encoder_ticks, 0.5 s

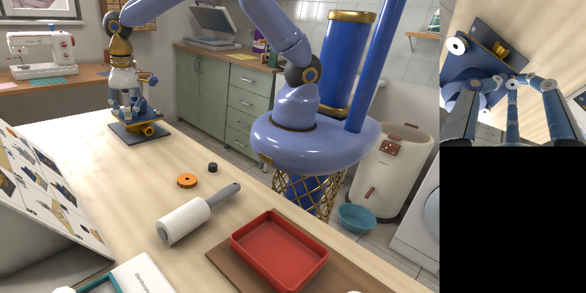R joints 33 39 -2 83 1 58 -43, 500 -298 86, 0 0 -100, 99 14 0, 19, tips 0 -18 146, 15 9 146, -15 8 147. Torso joints 558. Base. Camera 801 448 410, -60 -64 -48, -75 65 6
2423,2486,2028,2998,2063,2709,1559,19,0,-18,146,15,9,146,-15,8,147,558,0,0,2048

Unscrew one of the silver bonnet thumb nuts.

2423,2485,2028,2997,2063,2711,1560,26,0,-22,147,18,10,147,-19,10,147,558,0,0,2048
